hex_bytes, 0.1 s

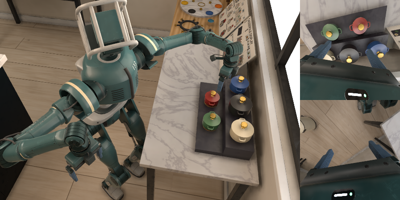R -223 891 459, 0 100 0, 63 0 78, 110. L 388 950 961, 0 100 0, 57 0 83, 110. Base. Camera 1216, 1 75 66, 100 -1 0

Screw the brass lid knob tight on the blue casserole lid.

8008008008008008000008067C67FA7FD7FF725000800800800
